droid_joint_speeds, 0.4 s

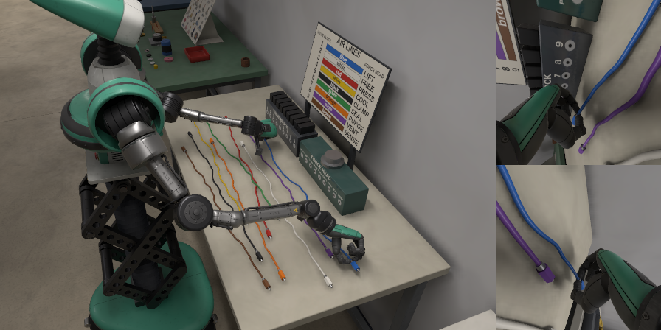R joints 24 41 -18 68 0 -46 4, 560 -561 25, 1 -67 -74, 100 1 0, 0, tips 18 35 107, 19 56 108, 6 44 68, -10 40 61, -21 39 55. L joints 35 7 -46 72 -26 -82 28, 565 148 26, 3 66 -75, -100 3 -1, 0, tips 18 -35 106, 19 -55 108, 7 -43 66, -10 -40 59, -21 -40 53. Torso joints 320. Base. Camera 6 -1169 982, 27 74 -61, 94 -35 0

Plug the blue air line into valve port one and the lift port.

[-0.15, -0.10, -0.08, 0.57, -0.10, -0.35, 0.06, 1.00, -0.002, 0.005, -0.002, 0.001, -0.005, -0.002, 0.000, 0.000, -0.007, 0.000, 0.002, -0.004, -0.001, 0.003, -0.003, -0.19, 0.62, 0.19, 0.56, 0.40, 0.27, -0.32, 1.00, 0.000, 0.003, 0.000, 0.000, 0.000, 0.000, 0.000, -0.003, -0.005, -0.002, -0.004, -0.001, -0.001, -0.002, -0.002, 0.000, 0.000, 0.000, 0.000]
